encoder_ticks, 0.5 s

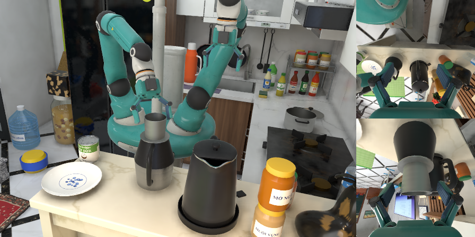R joints -45 29 96 -28 34 21, 488 145 1141, 47 39 -79, -64 77 0, 96. L joints -9 -8 82 -21 108 3, 307 314 1288, 0 0 -100, 0 100 0, 96. Torso joints 565. Camera 1282 436 1531, -88 -24 -41, -28 96 5
1536,2381,3135,1725,2430,2283,96,1942,1952,2981,1811,3282,2082,96,565

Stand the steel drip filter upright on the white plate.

1546,2413,3128,1710,2403,2294,96,1942,1952,2981,1811,3283,2083,96,565
